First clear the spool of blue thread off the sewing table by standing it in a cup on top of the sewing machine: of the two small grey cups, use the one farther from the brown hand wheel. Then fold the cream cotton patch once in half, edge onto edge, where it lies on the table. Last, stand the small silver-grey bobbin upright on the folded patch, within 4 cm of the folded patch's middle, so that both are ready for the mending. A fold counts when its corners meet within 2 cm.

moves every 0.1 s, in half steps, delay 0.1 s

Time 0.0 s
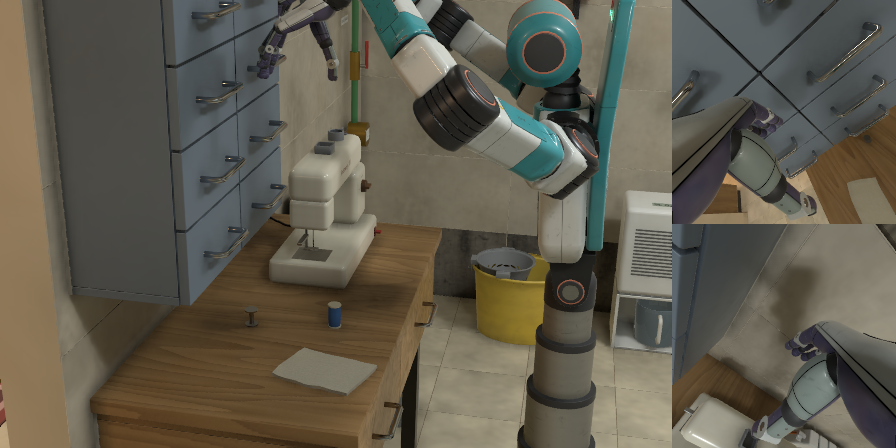C521 R477586768500600500403500524093t515490622i521603619m504605623r487605619l472601598e561583797 L484581658500600500597500476093t515510622i521397619m504395623r487394619l472398598e544582595

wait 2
Ri501500500r500493502l500498501
Ri502500500m501500500r500464501l501481507
Rm502500500r501442485l504457503
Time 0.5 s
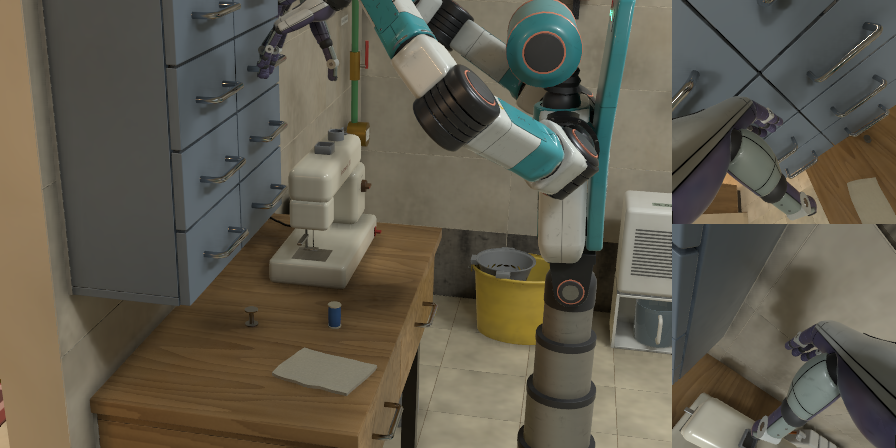C521 R477586768500600500403500524093t515490622i522603619m504605623r487601621l472600599e561583797 L484581658500600500597500476093t515510622i521397619m504395623r487394619l472398598e544582595

Rm502500500r503439464l509439482
Ri501500500r504461461l509451468
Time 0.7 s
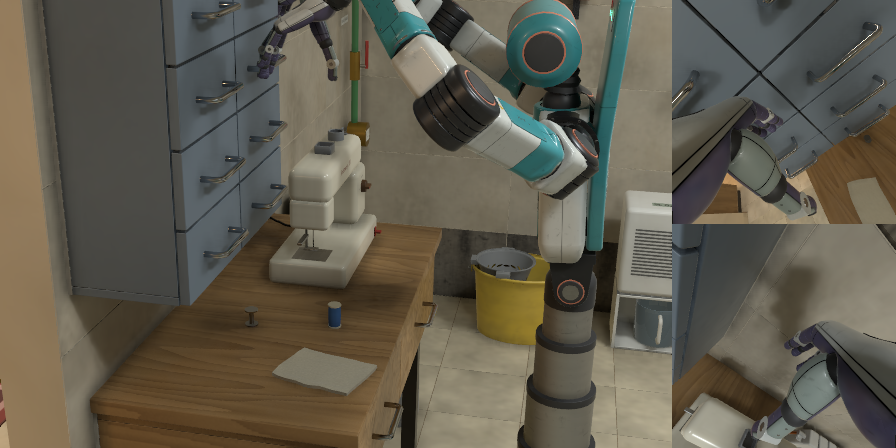C521 R477586768500600500403500524093t515490622i523603619m505605623r487559615l474571605e561583797 L484581658500600500597500476093t515510622i521397619m504395623r487394619l472398598e544582595

Rr503483472l507474470
Rl503493484
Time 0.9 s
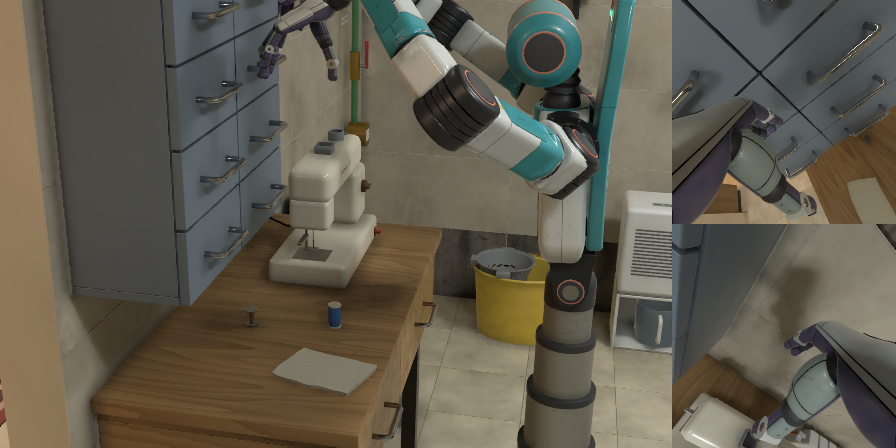C521 R477586768500600500403500524093t515490622i524603619m506605623r491534587l480536582e561583797 L484581658500600500597500476093t515510622i521397619m504395623r487394619l472399598e544582595

Rr500498494
R503506497t500504500i500497501m500496500l501499497
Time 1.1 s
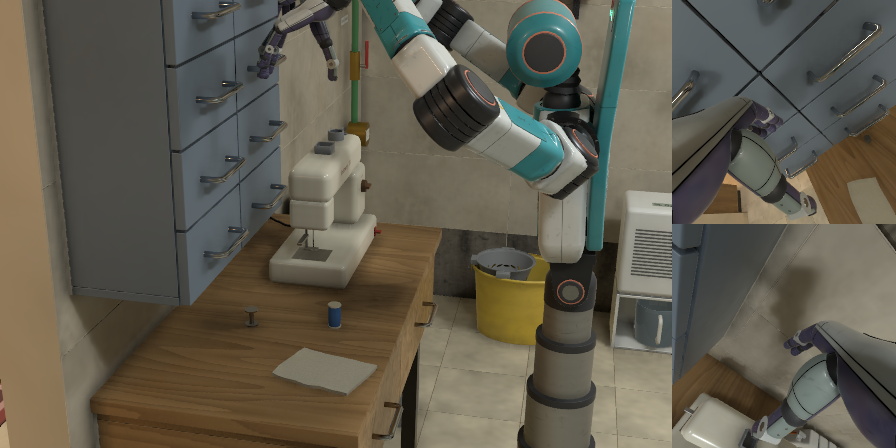C521 R477586768500600500403500524093t515490622i524603619m506605623r491532580l481533573e561583797 L484581658500600500597500476093t515510622i521397619m504395623r487394619l472398598e544582595

R509518490500498500500t500507500i500494502m500493500r500500498
R515536481500496500500t500510500i500491503m500490500 L502498500
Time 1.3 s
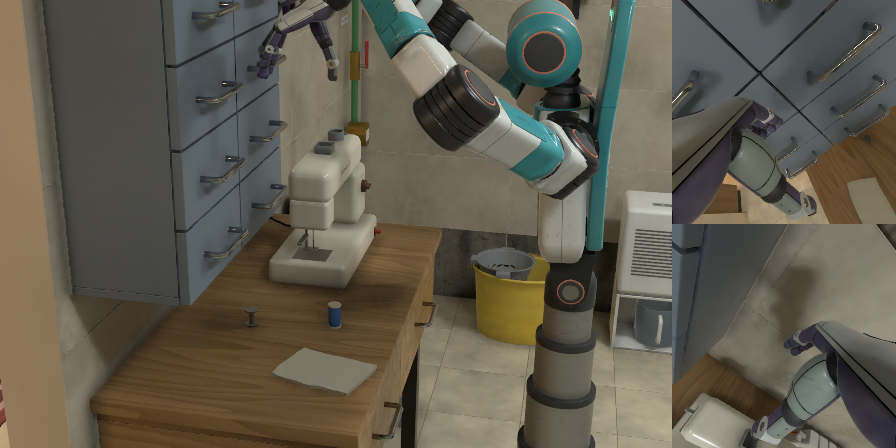C521 R478587767500600500403500523093t515492622i524602620m506603623r491531579l481532571e561584798 L484581658500600500597500476093t515510622i521397619m504395623r487394619l472399598e544582595

R522554470500494500500t500511500i500492502m500489500
R528570464500492500500t500511500i500491502m500489500
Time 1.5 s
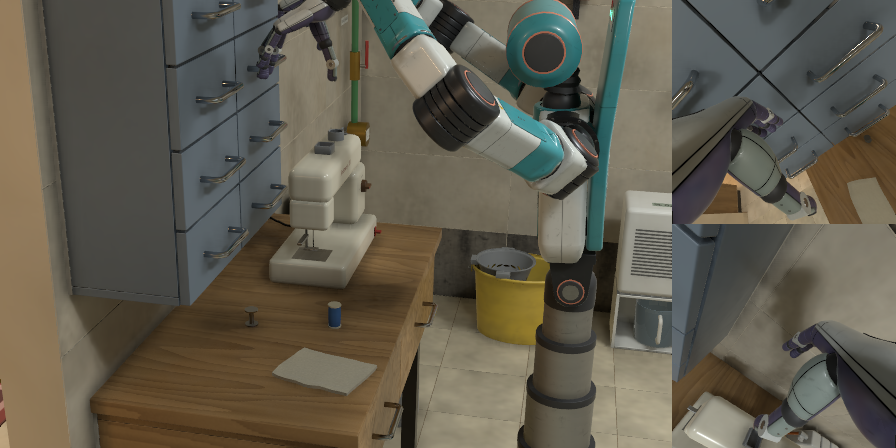C521 R479592765500600500402500522083t515498622i524596621m506597623r491531578l481532571e562587801 L484581658500600500597500476093t515510622i521397619m504395623r487394619l472398598e544582595

R531578458500490500500t500511500i500491501m500489500
R533582457498490500500t500510500i500490501m500489500
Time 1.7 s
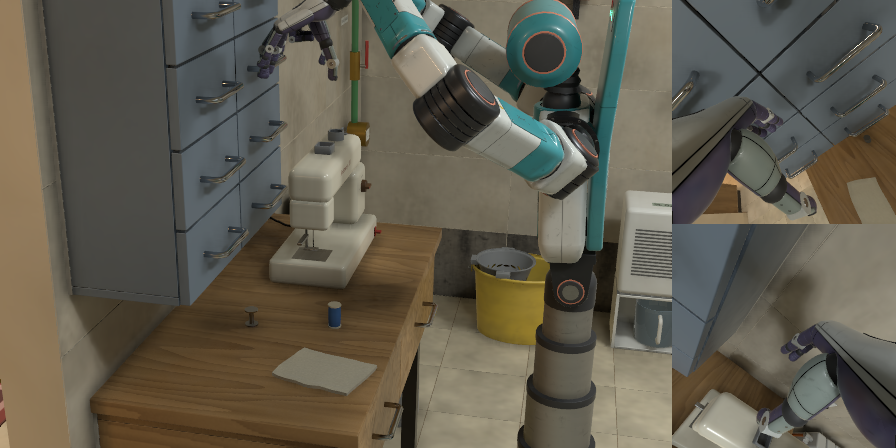C521 R483600760500600501402500518071t515505622i524591622m506590623r491531578l481532571e563592805 L484581658500600500597500476093t515510622i521397619m504395623r487394619l472398598e544582595

R533582457498490500500t500507500i500489500m500489500
R531582456500490498500t500506500i500495500m500495500
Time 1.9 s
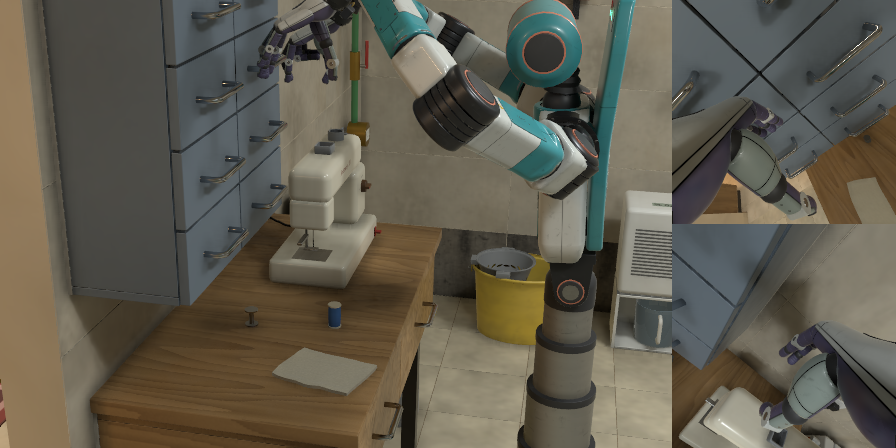C521 R486609755500600500401500515058t515511622i524585623m506583623r491531578l481532571e564596807 L484581658500600500597500476093t515510622i521397619m504395623r487394619l472398598e544582595

R530582454500490498500t500505500i500496500m500496500
R528584453498490500500t500498500i500498500m500497500
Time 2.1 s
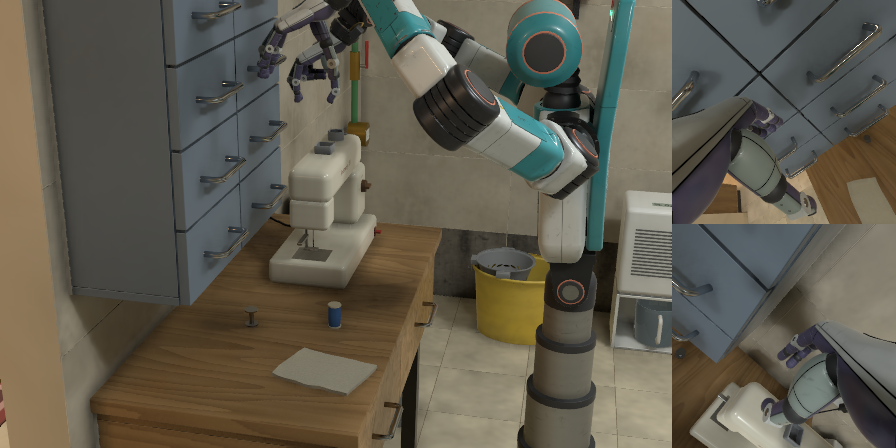C521 R489619750500600501401500511050t515515622i524580623m506579623r491531578l481532571e563600808 L484581658500600500597500476093t515510622i521397619m504395623r487394619l472398598e544582595

R526584455498490500500t501508498i499491499m500491498r500499497l501500498
R524584454500490500500t500498500i500498500m501500500r500500499l501500500
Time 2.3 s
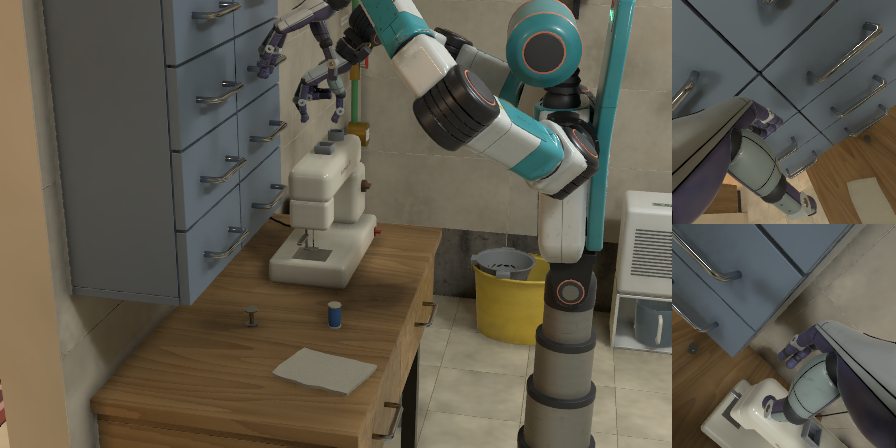C521 R492628745500600500400500507048t515515622i524579623m506577623r491531578l481532571e563605809 L484581658500600500597500476093t515510622i521397619m504395623r487394619l472398598e544582595

R520586453500490500500t500502500m500502500
R518586451500490500500t500505499i500498500m500499500l501500500
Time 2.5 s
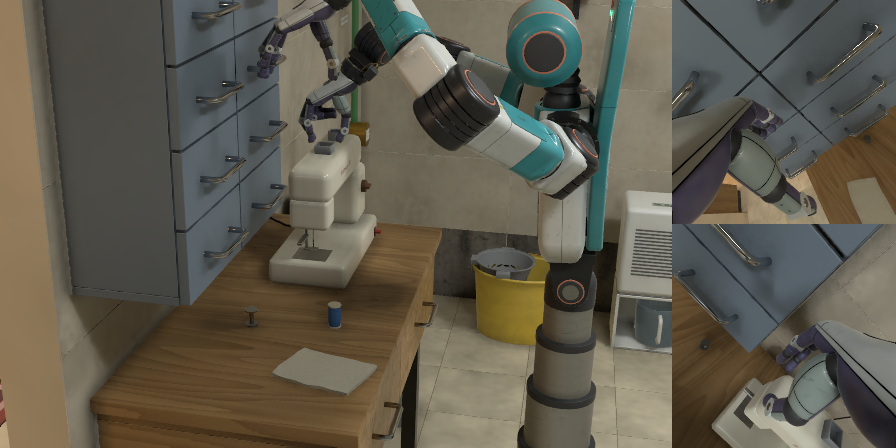C521 R495638740500600500400500503043t516518622i523575623m506575622r491531577l482532570e561609809 L484581658500600500597500476093t515510622i521397619m504395623r487394619l472398598e544582595

R516584450500490500500t499501500i500501500m500502500r500500501l500501501
R512586451500490500500
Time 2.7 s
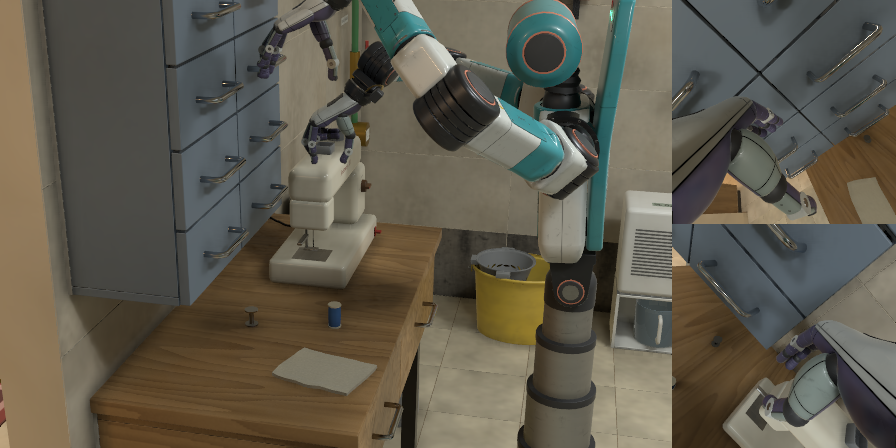C521 R497648734500600500400500499040t516520621i523575623m506575622r491531578l482532570e559614807 L484581658500600500597500476093t515510622i521397619m504395623r487394619l472398598e544582595

R508586451498490500500
R506586452498490500500
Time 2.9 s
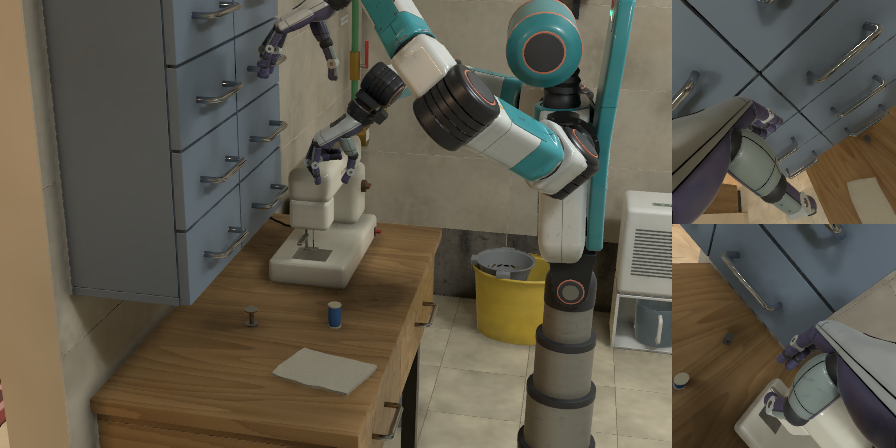C521 R498657729500600500400500495043t515519622i523577623m506577623r491531578l481533571e557619805 L484581658500600500597500476093t515510622i521397619m504395623r487394619l472398598e544582595

R504586451500490500500t500499500l501500500
R502586451500490500500
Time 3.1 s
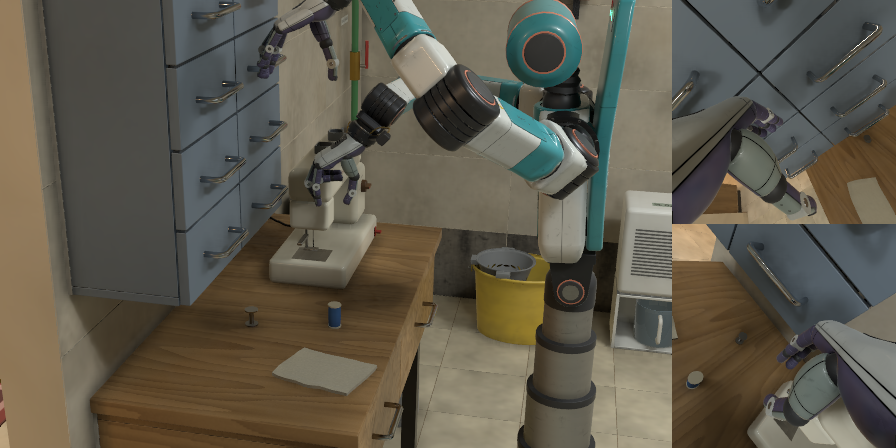C521 R498667724500600500400500491045t515518622i524577623m506578623r491531579l481533571e554624802 L484581658500600500597500476093t515510622i521397619m504395623r487394619l472398598e544582595

R502584451500490500500
R502584449500490502500
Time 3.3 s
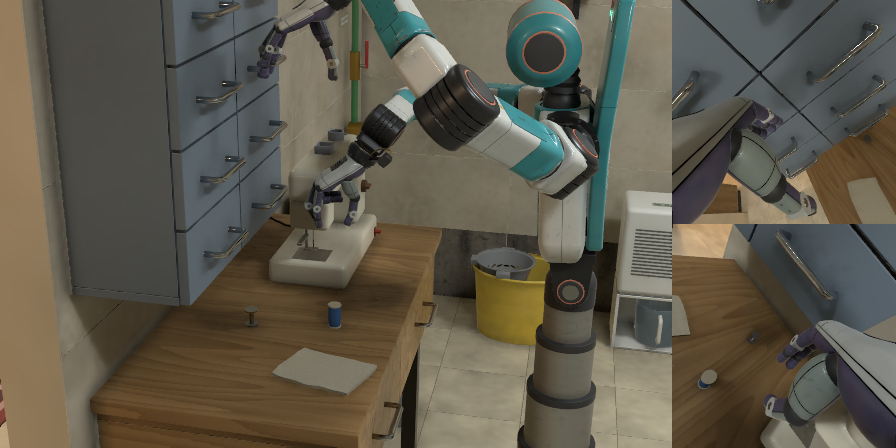C521 R498677718500600500401500487045t515518622i524577623m506578623r491531579l482533570e552629798 L484581658500600500597500476093t515510622i521397619m504395623r487394619l472398598e544582595

R500586449500490502500
R501580453500492500500
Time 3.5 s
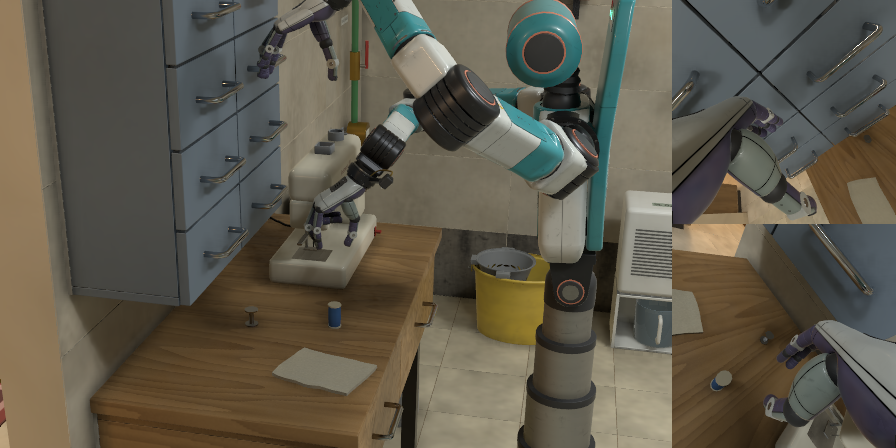C521 R498686712500600500401500484045t515517622i524577623m506578623r491531579l482532570e550635794 L484581658500600500597500476093t515510622i521397619m504395623r487394619l472398598e544582595

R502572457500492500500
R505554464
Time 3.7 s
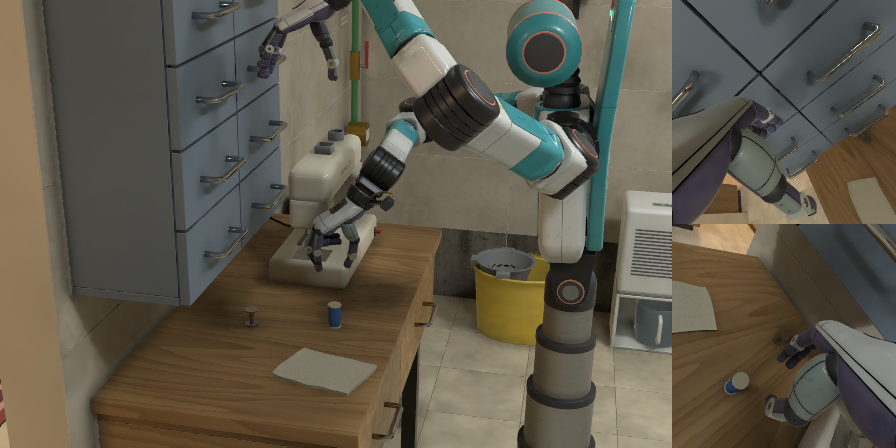C521 R498695707500600500402500481045t515517622i524577623m506578623r491531579l482532570e548640790 L484581658500600500597500476093t515510622i521397619m504395623r487394619l472399598e544582595

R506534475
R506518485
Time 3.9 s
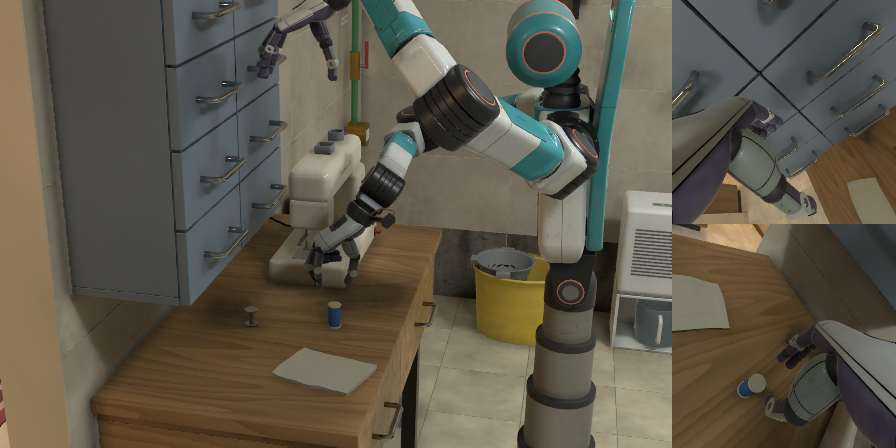C521 R499701703500600500402500479045t515517622i524577623m506578623r491531579l482532570e548643787 L484581658500600500597500476093t515510622i521397619m504395623r487394619l472399598e544582595

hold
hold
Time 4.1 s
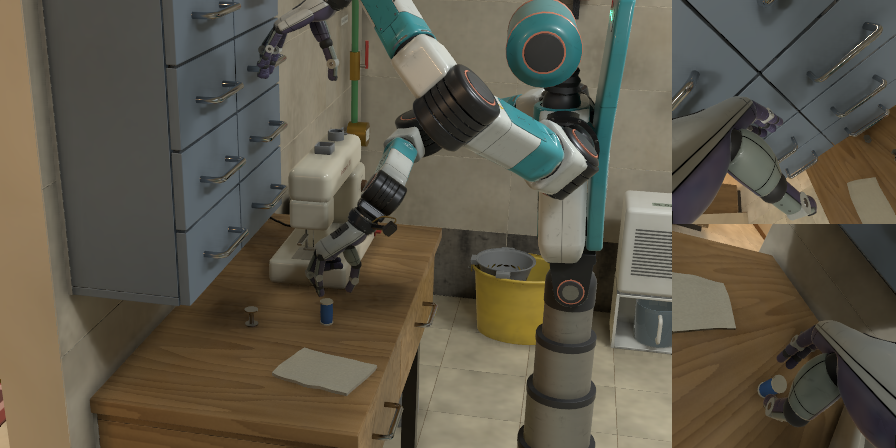C521 R499702702500600500402500479045t515517622i524577623m506578623r491531579l482532570e548643786 L484581658500600500597500476093t515510622i521397619m504395623r487394619l472398598e544582595

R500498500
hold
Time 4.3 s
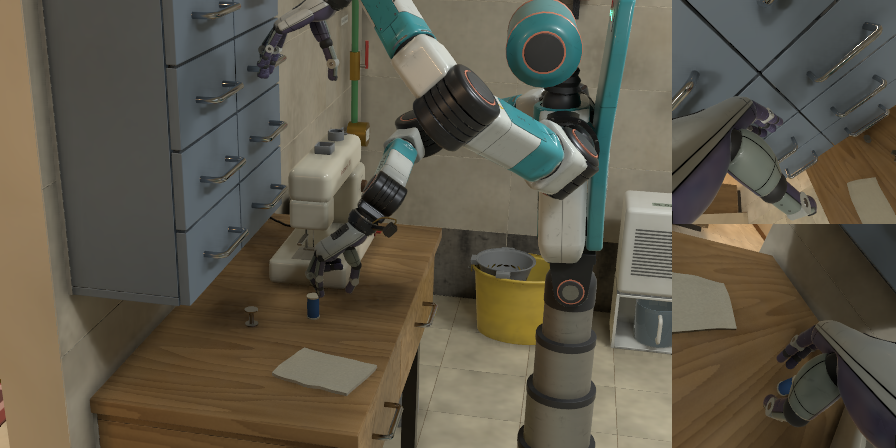C521 R499702702500600500402500479045t515517622i524577623m506578623r491531579l482532570e548643786 L484581658500600500597500476093t515510622i521397619m504395623r487394619l472398598e544582595

hold
hold
R500498500
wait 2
R500498502
R492498508
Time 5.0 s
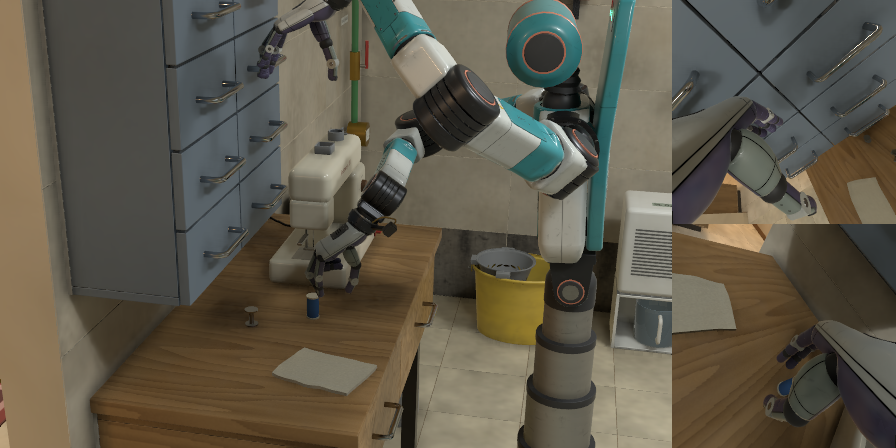C521 R499702702500600500402500479045t515517622i524577623m506578623r491531579l482532570e547643786 L484581658500600500597500476093t515510622i521397619m504395623r487394619l472398598e544582595

R481498518
R468500531
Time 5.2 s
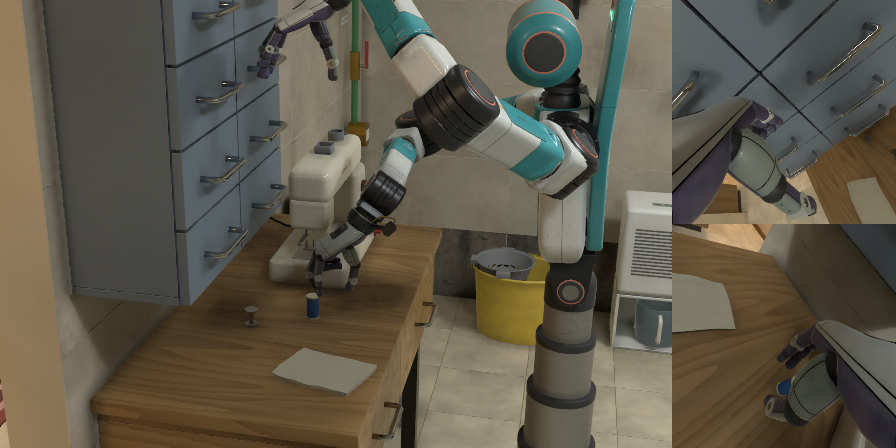C521 R497702703500600500402500479045t515517622i524577623m506578623r491531579l482532570e548642787 L484581658500600500597500476093t515510622i521397619m504395623r487394619l472398598e544582595

R456502543
R459508541
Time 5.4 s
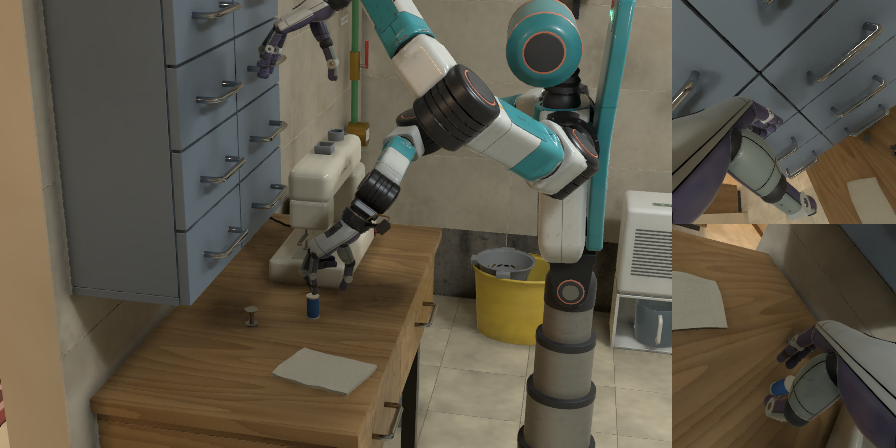C521 R493702707500600500402500479045t515517622i524577623m506578623r491531579l482532570e549641790 L484581658500600500597500476093t515510622i521397619m504395623r487394619l472398598e544582595

R468518531
R484532517
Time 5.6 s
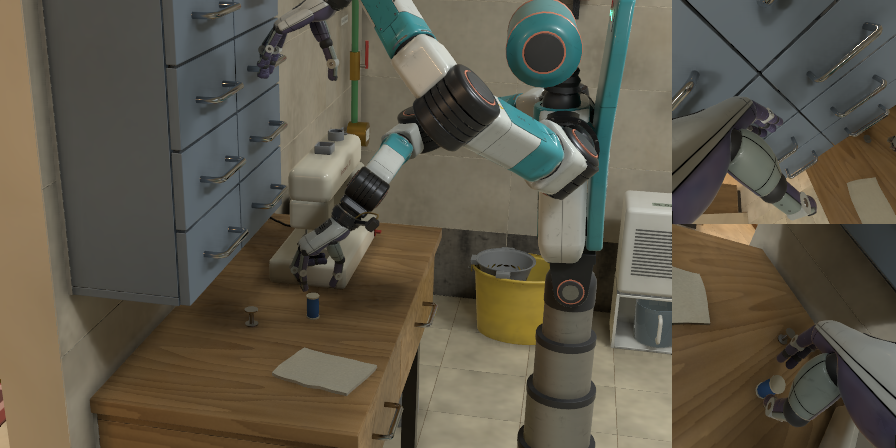C521 R489703712500600500402500479045t515517622i524577623m506578623r491531579l482532570e549642791 L484581658500600500597500476093t515510622i521397619m504395623r487394619l472398598e544582595

R497540505
R502538499
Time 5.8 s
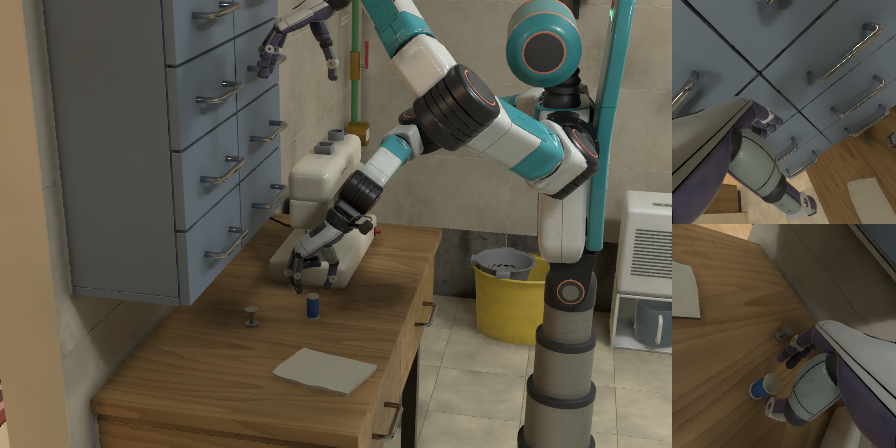C521 R487708713500600500402500479045t515517622i524577623m506578623r491531579l482532570e550644790 L484581658500600500597500476093t515510622i521397619m504395623r487394619l472398598e544582595

R500528500
R500514500
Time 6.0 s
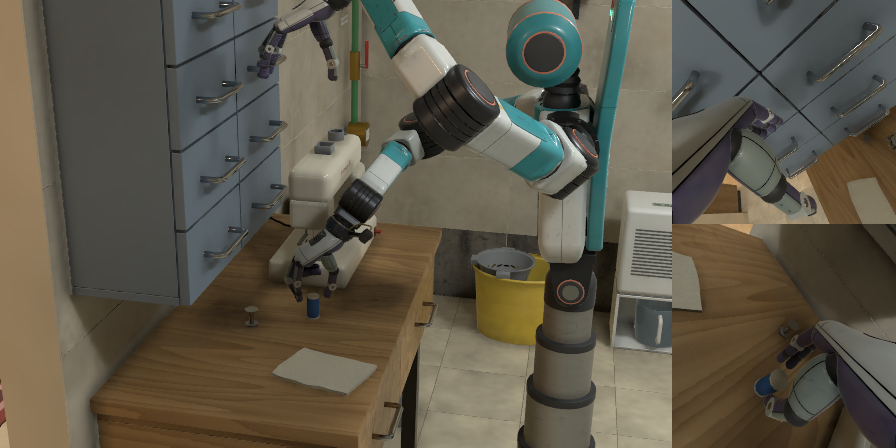C521 R488712713500600500402500479045t515517622i524577623m506578623r491531579l482532570e550646790 L484581658500600500597500476093t515510622i521397619m504395623r487394619l472398598e544582595

hold
hold
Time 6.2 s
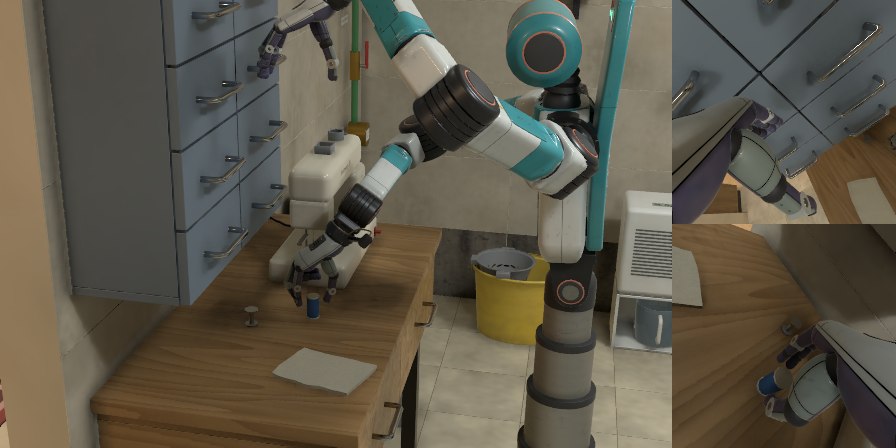C521 R487713713500600500402500479045t515517622i524577623m506578623r491531579l482532570e550646789 L484581658500600500597500476093t515510622i521397619m504395623r487394619l472398598e544582595

hold
Rt500503500i500497500m500497500
Rt500507500i500493500m500494500
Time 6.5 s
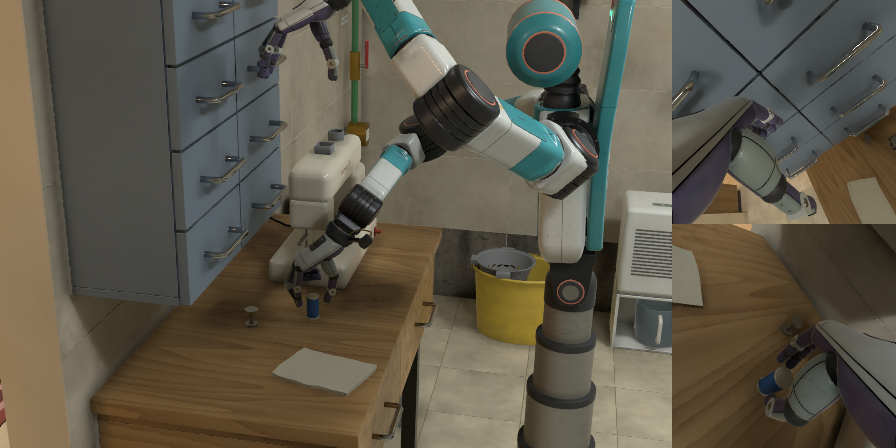C521 R487713713500600500402500479044t515518622i524577623m506577623r491531579l482532570e550646789 L484581658500600500597500476093t515510622i521397619m504395623r487394619l472398598e544582595

Rt500510500i500490500m500491500
Rt500511500i500489500m500489500
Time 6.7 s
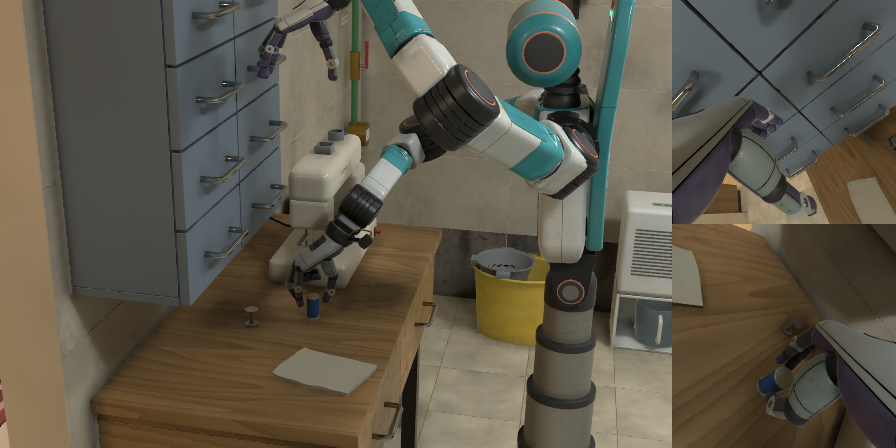C521 R487713713500600500402500479033t515523622i524571623m506572623r491531579l482532570e550646789 L484581658500600500597500476093t515510622i521397619m504395623r487394619l472398598e544582595

Rt500510500i500489499m500489500
Rt500509500i500495500m500490500
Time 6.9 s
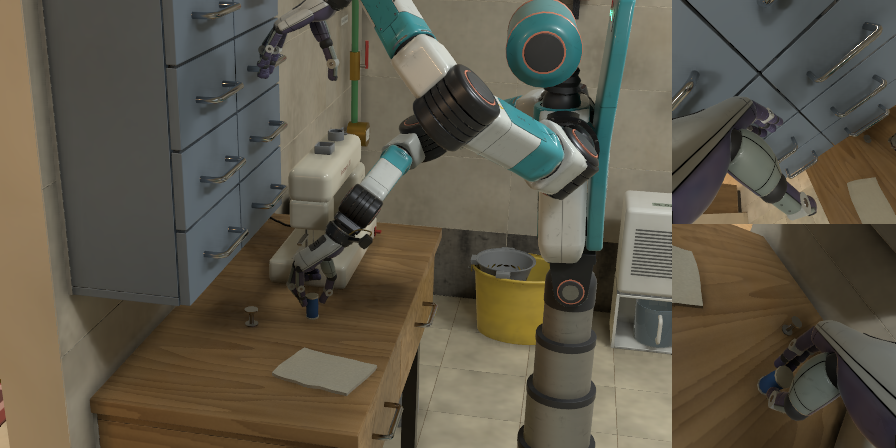C521 R487713713500600500402500479023t515528622i524565623m506566623r491531579l482532570e550646789 L484581658500600500597500476093t515510622i521397619m504395623r487394619l472398598e544582595

Rt500502499i500499500m500500499r500500499
Rt501508497i499498500m500498498r500499497l501499498
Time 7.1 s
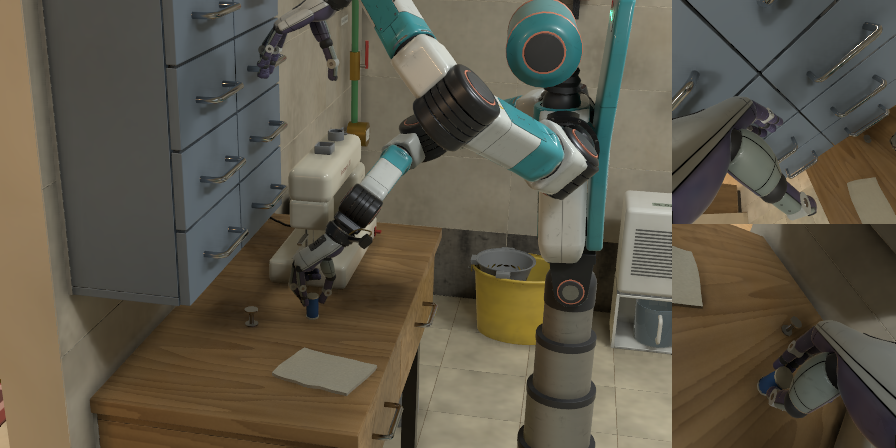C521 R487713713500600500402500479022t515528623i524564623m507565624r491531579l482532570e550646789 L484581658500600500597500476093t515510622i521397619m504395623r487394619l472399598e544582595

Rt502514494i499494498m499495496r500499496l501499496
Rt502514495i499492498m499492497r500499496l502499496
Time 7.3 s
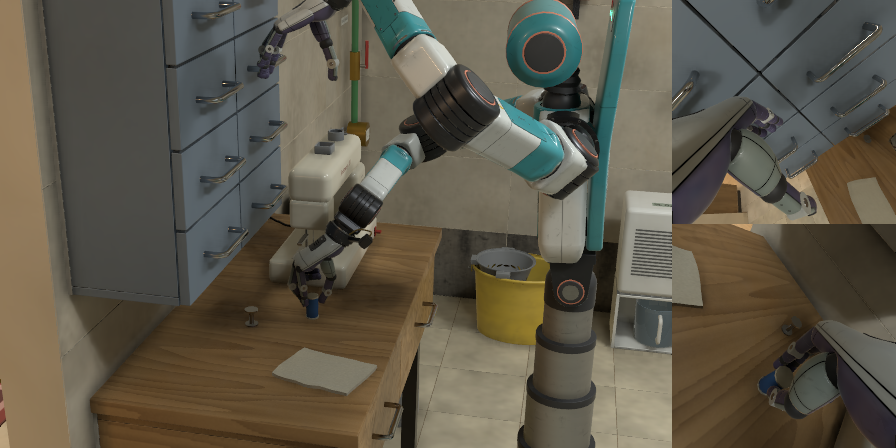C521 R487713713500600500402500479022t515529622i524565623m506566623r492531577l482532568e550646789 L484581658500600500597500476093t515510622i521397619m504395623r487394619l472398598e544582595

Rt501515495i499490498m500491497r500499496l502499496
Rr500499496l502500496
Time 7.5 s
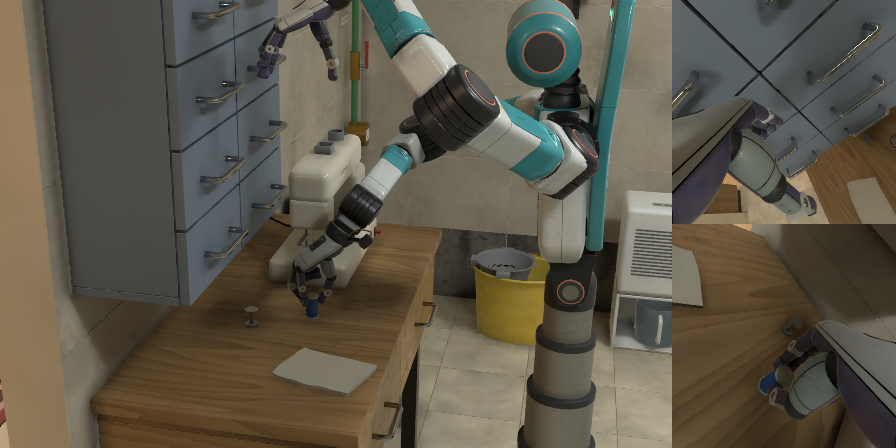C521 R487713713500600500402500479020t515530621i524564623m506566622r492530575l483531566e550646789 L484581658500600500597500476093t515510622i521397619m504395623r487394619l472398598e544582595

Rr500499496l501499496
Rr500499496l501499496
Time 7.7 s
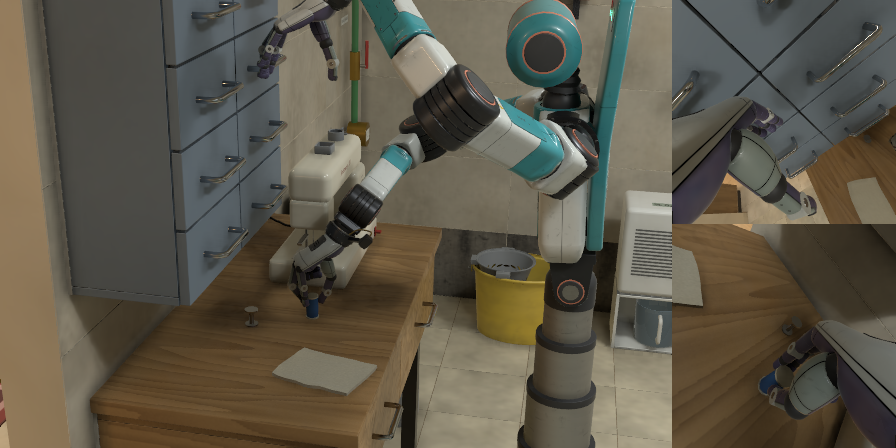C521 R487713713500600500402500479020t515529622i524563623m507565622r492530572l484531563e550646789 L484581658500600500597500476093t515510622i521397619m504395623r487394619l472398598e544582595

Ri498493498r500499496l500499496
R502492500
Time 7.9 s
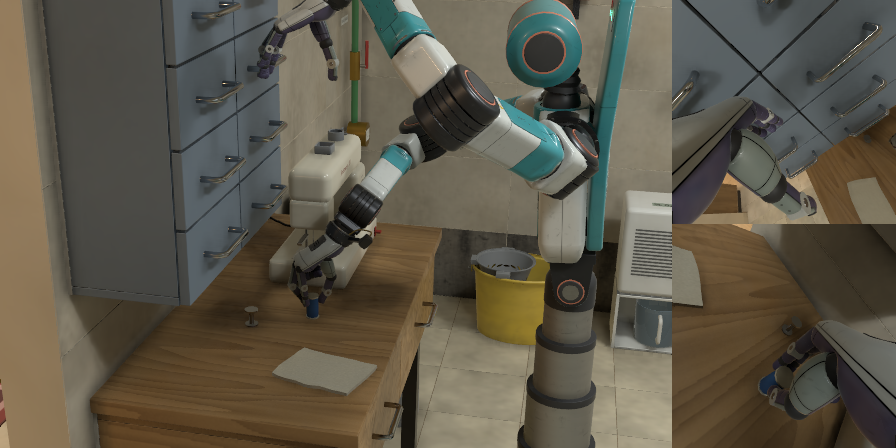C521 R487713713500600500402500479020t515529622i524563623m507565622r492529570l484530561e550646789 L484581658500600500597500476093t515510622i521397619m504395623r487394619l472398598e544582595

R502476500t502515495r500499496
R505454503r500499496l500501498
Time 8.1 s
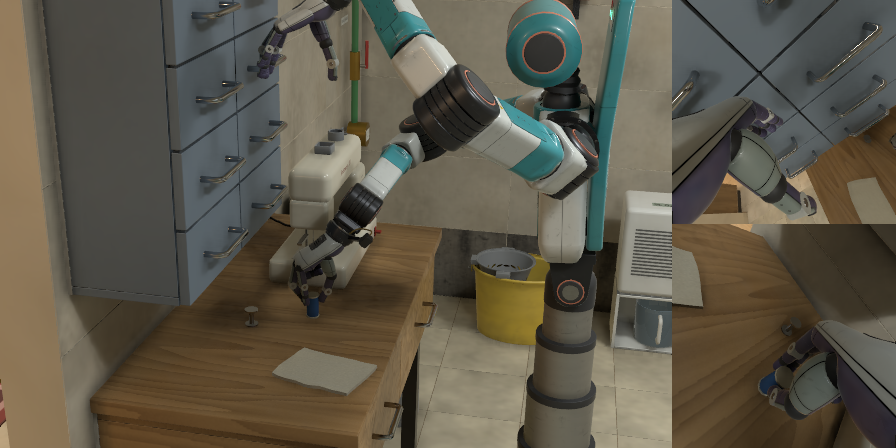C521 R488710713500600500402500479020t515529622i524563623m507565622r492528569l483530559e550645790 L484581658500600500597500476093t515510622i521397619m504395623r487394619l472398598e544582595

R513430507500502500500
R526416519500508500500
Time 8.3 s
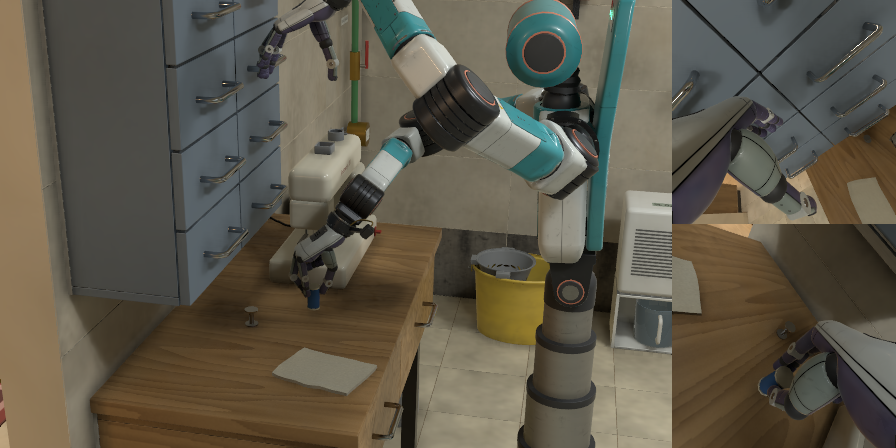C521 R489703714500600500402500480020t515529622i524563623m507565622r492528566l483531557e550641792 L484581658500600500597500476093t515510622i521397619m504395623r487394619l472399598e544582595

R544414529500514500500r500501497
R555418536500516500500
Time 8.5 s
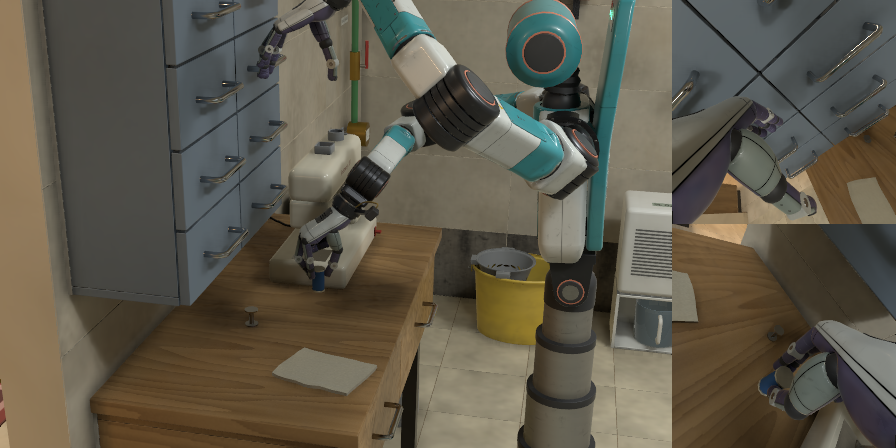C521 R493694717499600500401499485020t515529622i524563623m507565622r492528566l483531557e552636797 L484581658500600500597500476093t515510622i521397619m504395623r487394619l472398598e544582595

R559420537500518498500
R556420541500518498500
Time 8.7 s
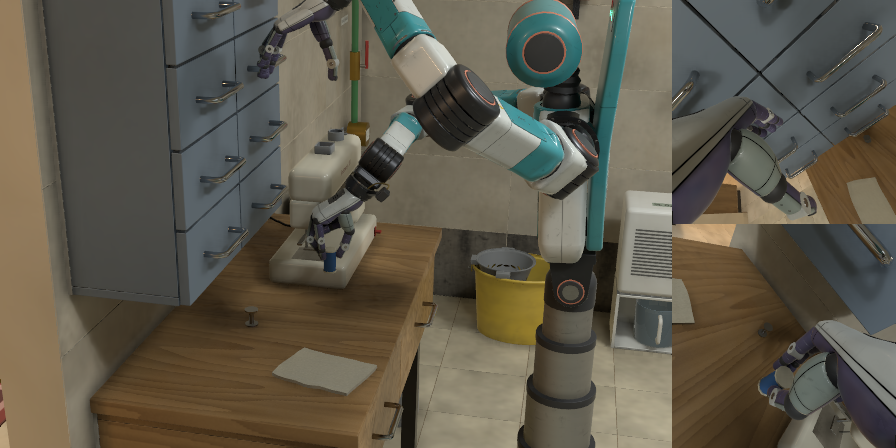C521 R500685721499600500400499492020t515529622i524563623m507565622r492528565l483531557e555632801 L484581658500600500597500476093t515510622i521397619m504395623r487394619l472398598e544582595

R553418544500518498500
R546416548500518498500
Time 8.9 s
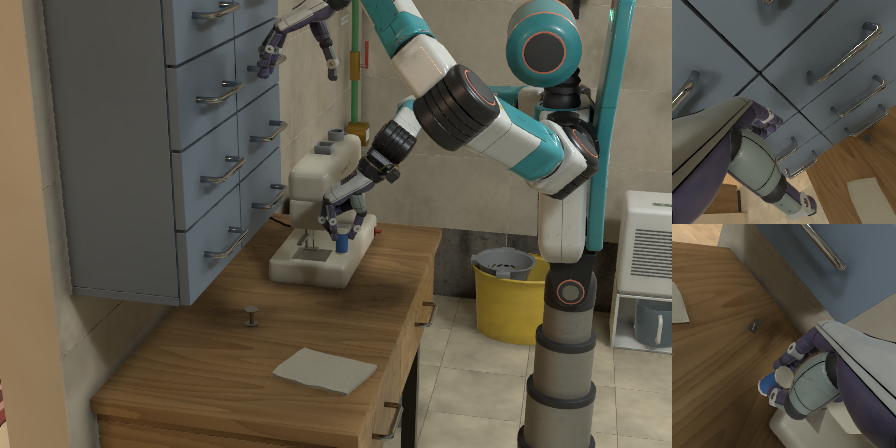C521 R506676726499600500400499498020t515529622i524563623m507565622r492529565l483531557e558627806 L484581658500600500597500476093t515510622i521397619m504395623r487394619l472398598e544582595

R538416553500518498500
R527418558500518498500
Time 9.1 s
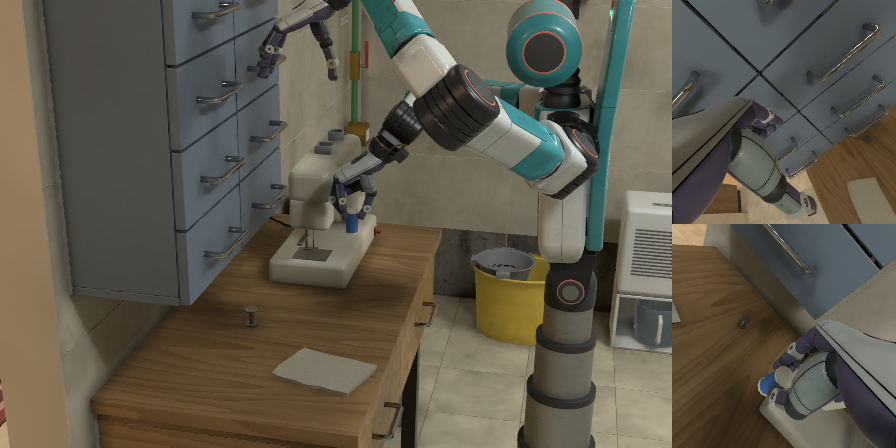C521 R510666732499600500400499505020t515529622i524563623m507565622r492529565l483531557e562622810 L484581658500600500597500476093t515510622i521397619m504395623r487394619l472398598e544582595

R517418564500520498500
R506418569500520498500
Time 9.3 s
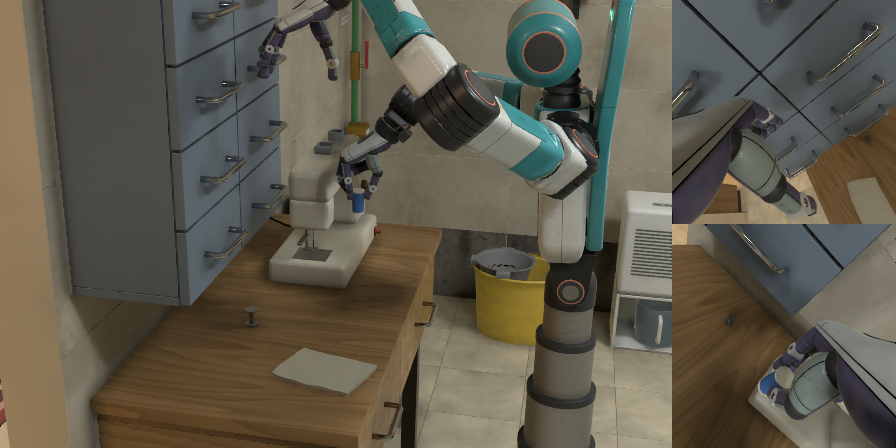C521 R512657739500600500401500513020t515529622i524563623m507565622r492529565l483531557e566617814 L484581658500600500597500476093t515510622i521397619m504395623r487394619l472398598e544582595

R494422575500518500500
R483430578500518500500
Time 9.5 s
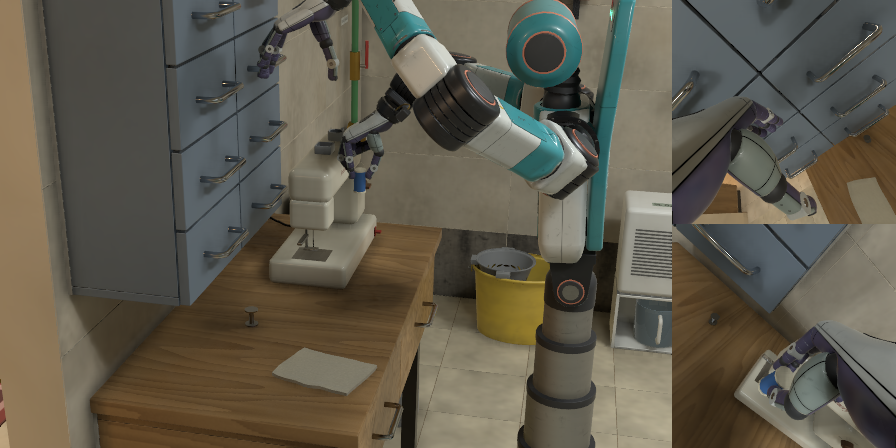C521 R512649747499600499402499520020t515529622i524563623m507565622r492529565l483531557e571613817 L484581658500600500597500476093t515510622i521397619m504395623r487394619l472398598e544582595

R474438580500518498500
R461446581500518498500
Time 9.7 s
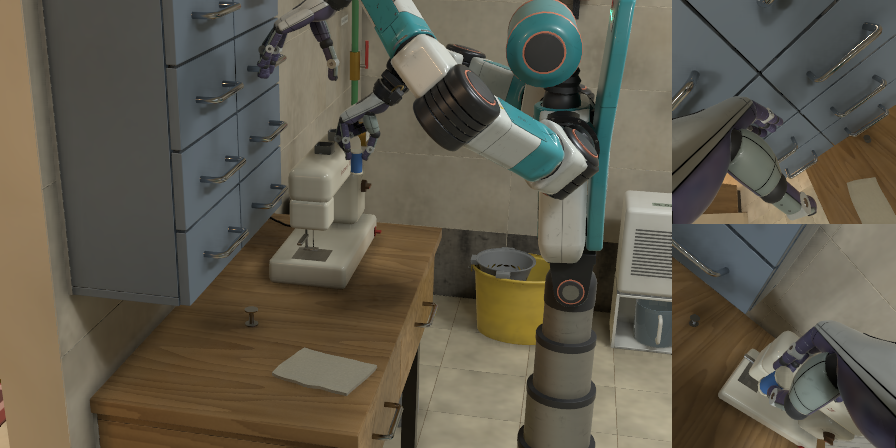C521 R509642756500600499404500527020t515529622i524563623m507565622r492529565l483531557e575611819 L484581658500600500597500476093t515510622i521397619m504395623r487394619l472398598e544582595

R451454583502518500500
R446460584502520500500
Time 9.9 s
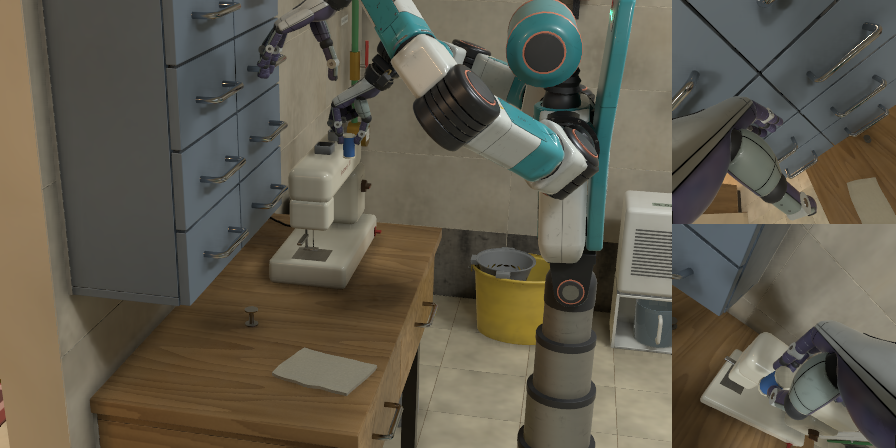C521 R503637765500600500406500533020t515529622i524563623m507565622r492529565l483531557e577609820 L484581658500600500597500476093t515510622i521397619m504395623r487394619l472399598e544582595

R446464584500518500500
R453472581500516502500
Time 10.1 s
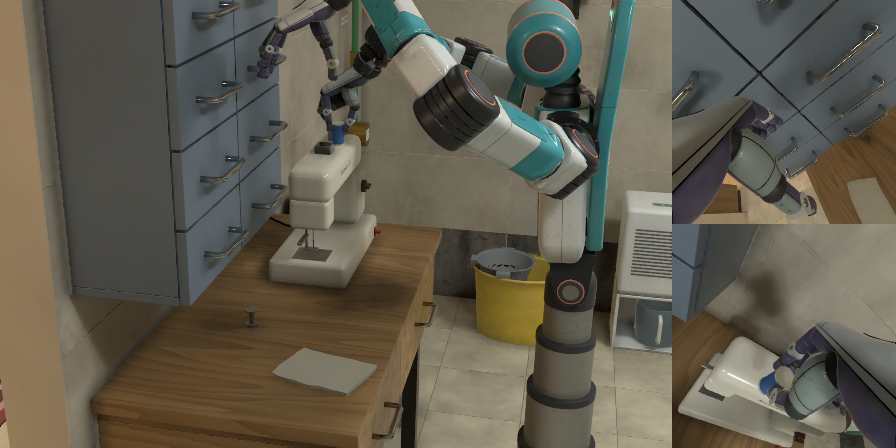C521 R497633774501600499408501540020t515529622i524563623m507565622r492529565l483531557e577608821 L484581658500600500597500476093t515510622i521397619m504395623r487394619l472398598e544582595

R468486581501512502500
R483496570
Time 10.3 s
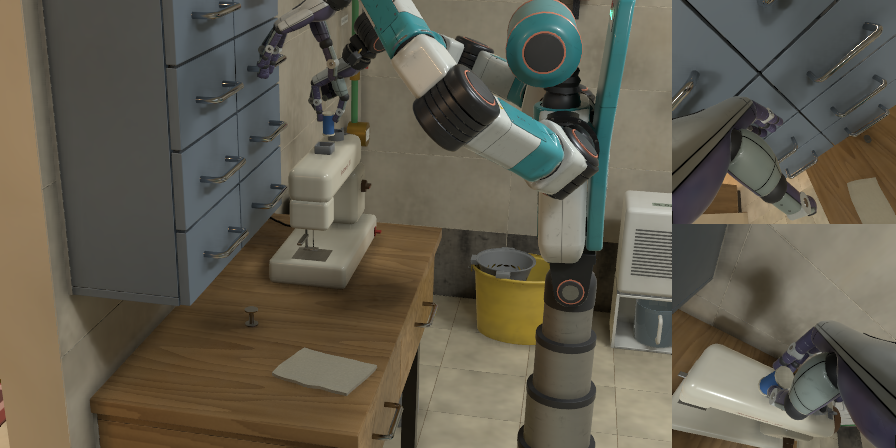C521 R494631783500600499410500544020t515529622i524563623m507565622r492529565l483531557e579608821 L484581658500600500597500476093t515510622i521397619m504395623r487394619l472399598e544582595

R494504550502502500500e522498512
R502506527e517496508
